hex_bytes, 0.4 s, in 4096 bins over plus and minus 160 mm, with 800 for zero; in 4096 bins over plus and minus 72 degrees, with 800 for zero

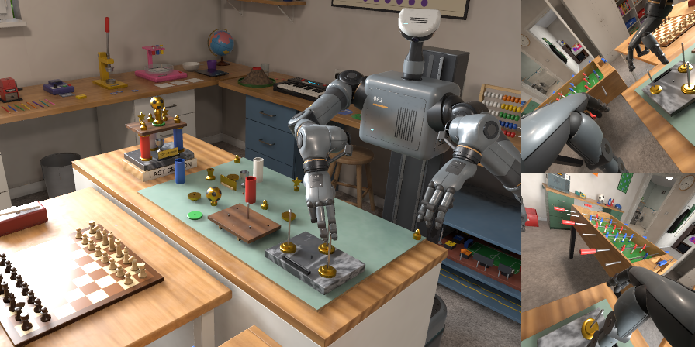R 192 613 1077, 26 97 -2, -18 3 -98, 96, tips 17 -11 122, 29 104 124, 6 104 125, -13 40 67. L 447 555 1046, 0 100 0, 73 0 68, 96, tips 17 13 122, 29 -106 123, 6 -107 125, -18 -107 121. Base. Camera 799, 1 40 91, 100 -2 0

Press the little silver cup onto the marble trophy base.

69E5BB7808037D27C557F8028B98067EC73380580073E7FF800800800800800800800800800000800800800800800800800800800800800800800800800
